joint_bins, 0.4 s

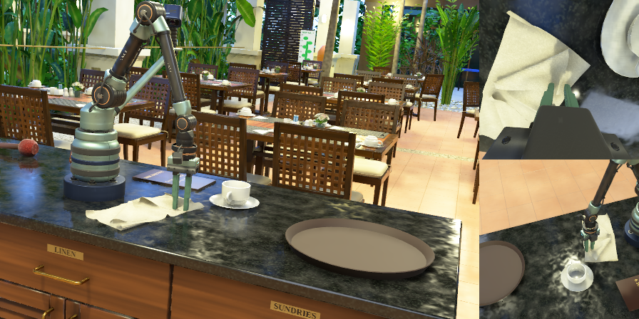R joints -1 22 138 19 -99, 281 6 15, 0 0 -100, 98 18 0, 20. Camera 968 -1354 492, -35 91 -21, 92 37 8

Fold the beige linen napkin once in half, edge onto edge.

128 102 135 144 158 73
